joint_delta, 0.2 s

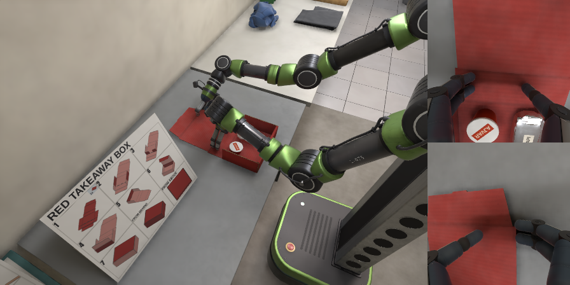R joints -4 39 47 56 -73 77, 743 -60 11, 28 25 -93, 3 -97 -25, 48, tips 0 -33 130, 12 32 130, -12 33 130. L joints -12 20 86 37 -92 103, 588 48 20, 11 1 -99, -5 -100 -2, 79, tips 0 48 145, 12 -48 147, -12 -49 146. Torso joints 564. Base. Camera 305 713 847, 28 -58 -76, -90 -43 0

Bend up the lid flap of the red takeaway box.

R518497487583480438501t500500500i500500500m500500501 L500495479498519485502t500503501i500500500m500502502 T499 B500500500
